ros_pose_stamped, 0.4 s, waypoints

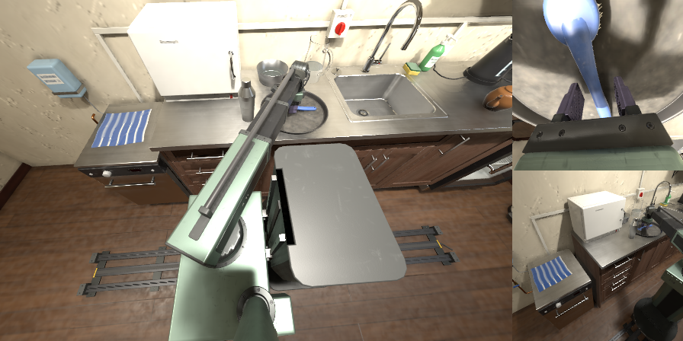R -280 -623 943, 0 -1 -100, 1 -100 1, 50. Base. Camera -50 102 1521, -3 -52 -85, -100 7 0
pose: {position: {x: -0.2801, y: -0.6231, z: 0.9427}, orientation: {x: 1.000, y: 0.004, z: -0.001, w: 0.003}}
gripper: {position: 0.0501}
base: {forward: 0.0000, left: 0.0000, turn_left: 0.000}

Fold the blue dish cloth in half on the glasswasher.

pose: {position: {x: -0.2801, y: -0.6230, z: 0.9945}, orientation: {x: 1.000, y: 0.004, z: -0.001, w: 0.003}}
base: {forward: 0.0003, left: 0.0000, turn_left: 0.000}
